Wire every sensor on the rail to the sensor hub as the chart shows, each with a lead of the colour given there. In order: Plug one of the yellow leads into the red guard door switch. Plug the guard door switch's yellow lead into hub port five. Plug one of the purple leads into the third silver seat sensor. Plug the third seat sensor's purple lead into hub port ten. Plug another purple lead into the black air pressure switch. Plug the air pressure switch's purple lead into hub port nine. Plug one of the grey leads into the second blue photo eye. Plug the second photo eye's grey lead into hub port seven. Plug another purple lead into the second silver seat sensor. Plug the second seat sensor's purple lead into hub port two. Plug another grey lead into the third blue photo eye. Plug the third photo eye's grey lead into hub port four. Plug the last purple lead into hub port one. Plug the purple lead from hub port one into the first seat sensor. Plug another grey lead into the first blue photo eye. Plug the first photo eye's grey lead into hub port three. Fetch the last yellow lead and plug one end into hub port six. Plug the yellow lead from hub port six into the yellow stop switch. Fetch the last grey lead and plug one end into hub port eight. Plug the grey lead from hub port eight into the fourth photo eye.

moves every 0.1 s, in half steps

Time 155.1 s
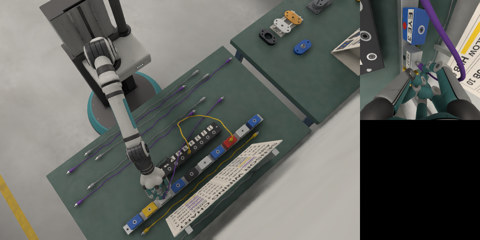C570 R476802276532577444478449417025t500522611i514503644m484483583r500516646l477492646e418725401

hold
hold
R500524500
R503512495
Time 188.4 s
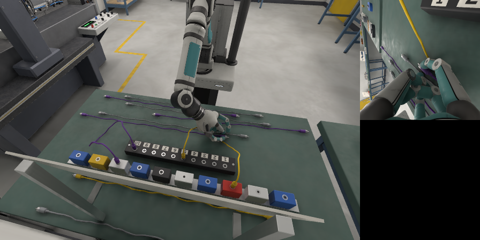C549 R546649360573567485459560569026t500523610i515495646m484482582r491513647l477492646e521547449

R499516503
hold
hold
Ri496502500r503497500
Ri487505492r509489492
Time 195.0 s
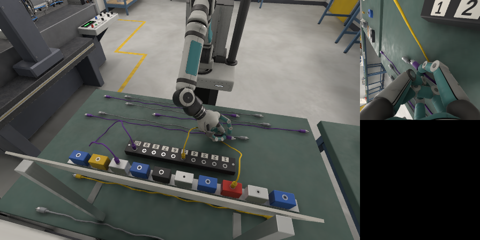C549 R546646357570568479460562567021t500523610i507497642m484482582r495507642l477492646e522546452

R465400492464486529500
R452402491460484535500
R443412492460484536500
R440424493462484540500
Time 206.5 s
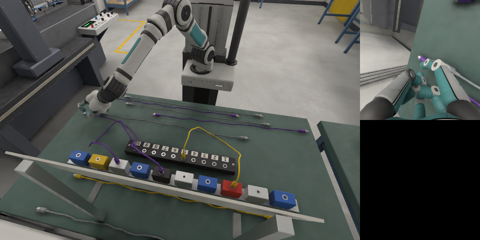C549 R390644391427567516541561432024t500523610i514495646m484482582r492511647l477492646e495556451

R489544515500488500500
R496536506
R501520502
hold
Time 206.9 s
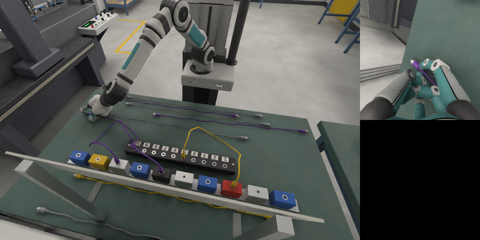C549 R388651393426566512544561434024t500523610i513494646m484482582r491510646l477492646e493557450

Ri501502501r500503501
Ri503503502r501505502
Ri494505499r507495498
Ri487507492r510490492
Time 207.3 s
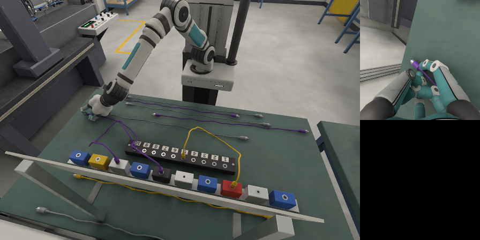C549 R388651393426566512544561434022t500523610i510496646m484482581r494508646l477492646e493557450

Ri489506492
Ri493506494r507495494
Ri495506495
hold
hold
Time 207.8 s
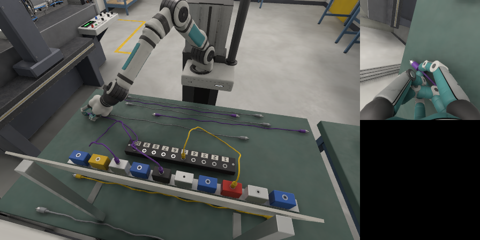C549 R388652393426567512544561434021t500523610i509496644m484482582r495507644l477492646e493557450

hold
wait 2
R503472503496500500500
R507442506489504500500
R524416519478510500500
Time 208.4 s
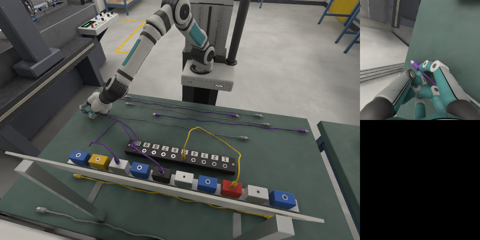C549 R389648393426567510544559432021t500523609i509497644m484482582r495508644l477492646e495554453

R546406532470516494500
R570408544463520488500
R584422547459522483500
R593436537454522481500
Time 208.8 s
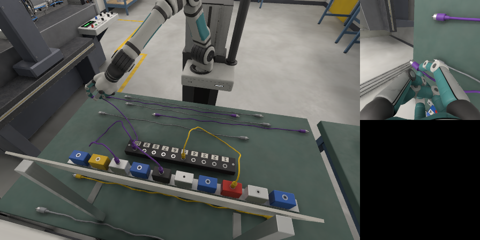C549 R403627401432574501536534413021t500523610i509497644m484482582r495508644l477492646e509541469

R598444523454522479500
R599452503453520477500
R598460487452520475500
R595466475453518471500
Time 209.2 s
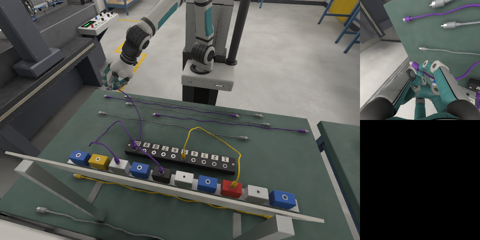C549 R425617402443580483524496403021t500523610i509497644m484482582r495508644l477492646e525535485

R592470465452516469500
R586474455454516468500
R580476446456516468500
R573478434457516465500
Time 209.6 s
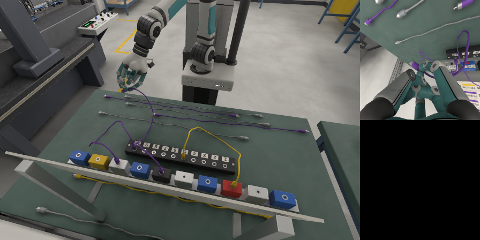C549 R444611392458582461506459409021t500523610i509497644m484482582r495508644l477492646e532534494

R565480422458516462500
R554484407461514459500
R547488397463514458500
R539492387465516458500
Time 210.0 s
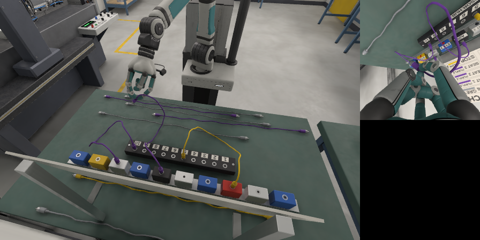C549 R457607372475577441481437425021t500523610i509497644m484482581r495508644l477492646e529535490

R534500387469516458500
R529530397477514457500
R523562419486514458500
R512592453497518463500
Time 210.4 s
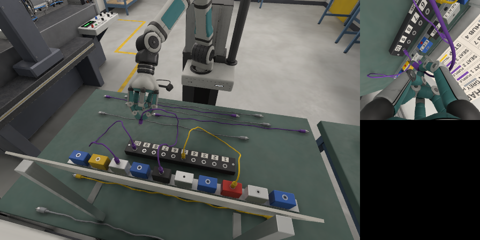C549 R464614350490572432452436440021t500523610i509497644m484482582r495508644l477492646e521537476

R503606480502518467500
R495588476501510480500
R490558461
R491528459
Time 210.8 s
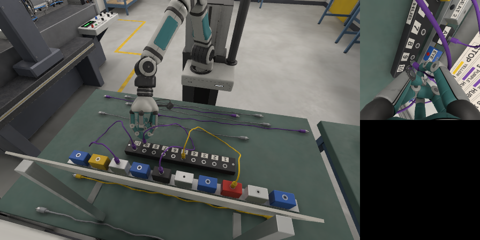C549 R464632343495574433438446444021t500523610i509497644m484482581r495508644l477492646e514542464

R494510468500500500500
R498500484
R500498494
hold
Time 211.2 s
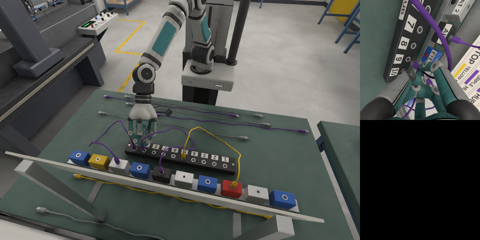C549 R463634338496574433438446443021t500523610i509497644m484482582r495508644l477492646e512544460

hold
R499498503
hold
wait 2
R500498504502500493500
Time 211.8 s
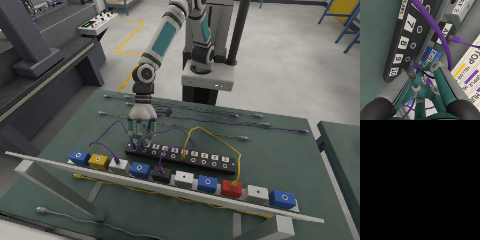C549 R463634338496575433438446443021t500523610i509497644m484482581r495508644l477492646e512544460

R498500507502500489500
R495500508502500489500
R497502508502500489500
hold
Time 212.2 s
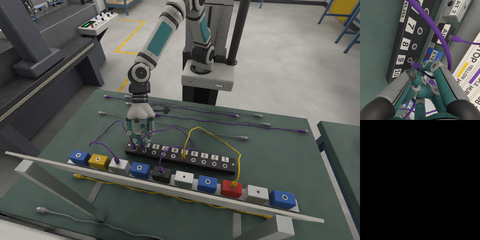C549 R462635340502576435433453443021t500523610i509497644m484482582r495508644l477492646e510545459

R500500504501500497500
R501502502
R501506502
R501508502
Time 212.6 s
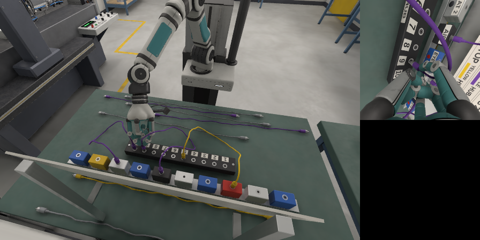C549 R463635340503576435433453442021t500523610i509497644m484482581r495508644l477492646e510545459

R500508504
R500510506
R500512506
R501512504
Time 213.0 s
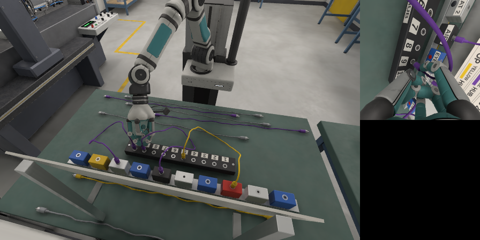C549 R462637340502576435433453443022t500523610i511498645m484482582r497510644l477492646e510545459

R501514504
R502518506
R502518506
R501520504
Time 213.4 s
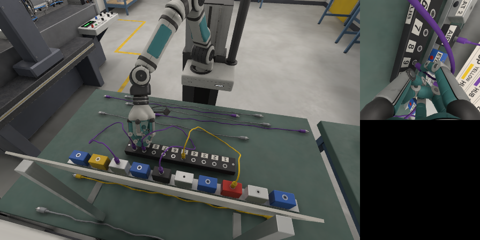C549 R463638341502576435433453443023t500523610i511499644m484482581r498512644l477492646e510545459

R501520504
R502524506
R502524506i491500495r503489494
R501522502
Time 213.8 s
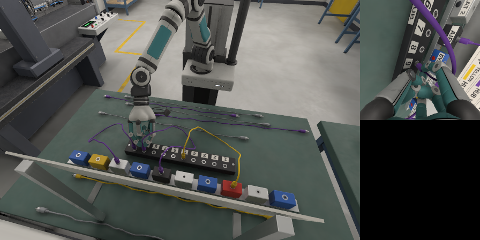C549 R462640342502575434433452443024t500523609i513501644m484482582r499513644l477492646e510545459

Ri490500495
R503516501
R503512501
R500502496
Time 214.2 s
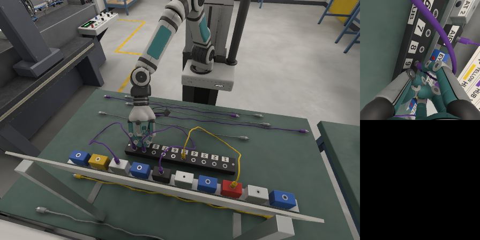C549 R462640341502575434433452443023t500523610i513500644m484482581r499512644l477492646e509545459

R500492489
R501492491
hold
Ri494505496r507494495
hold
Ri506498500r496505500
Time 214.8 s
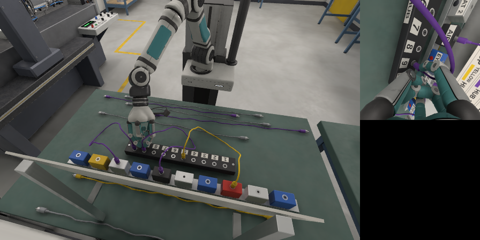C549 R462639340503576435433453442022t500523610i509497644m484482582r495509644l477492646e509546458

hold
Ri506497500r495505500
Ri505498500r495506501
Ri501500502r498502502
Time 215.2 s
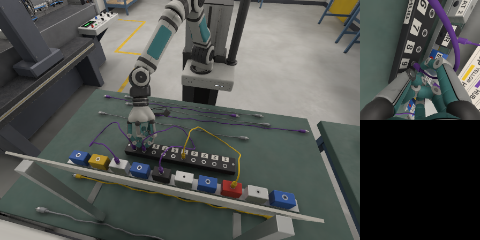C549 R463639340503576435433453442025t500523610i515494643m484482581r492512643l477492646e509546458

Ri497501501r501499502
Ri496502501r502498501
Ri498501501r501499502
Ri500501502r500501502
